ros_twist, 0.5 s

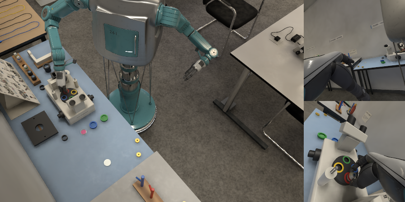R 362 -288 115, -1 1 -100, 96 28 0, 6, tips 6 32 124, 23 60 126, 7 45 69. L 45 400 150, 46 -58 -67, -83 -1 -55, 96, tips 15 12 123, 21 -106 124, 4 -106 125. Base. Camera 1150 403 1471, -54 -10 -84, -27 96 6

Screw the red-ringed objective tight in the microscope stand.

right_twist: {linear: {x: 0.000, y: 0.000, z: 0.000}, angular: {x: 0.00, y: 0.00, z: 0.00}}
right_gripper: {position: 0.000}
right_thumb: {thumb_x: 0.009, thumb_y: -0.011, thumb_z: 0.001}
right_index: {index_x: -0.009, index_y: 0.012, index_z: 0.001}
right_middle: {middle_x: 0.000, middle_y: 0.000, middle_z: 0.000}
left_twist: {linear: {x: 0.000, y: 0.000, z: 0.000}, angular: {x: 0.00, y: 0.00, z: 0.00}}
left_gripper: {position: 0.096}
left_thumb: {thumb_x: 0.000, thumb_y: 0.000, thumb_z: 0.000}
left_index: {index_x: 0.000, index_y: 0.000, index_z: 0.000}
left_middle: {middle_x: 0.000, middle_y: 0.000, middle_z: 0.000}
cmd_vel: {linear: {x: 0.000, y: 0.000}, angular: {z: 0.000}}
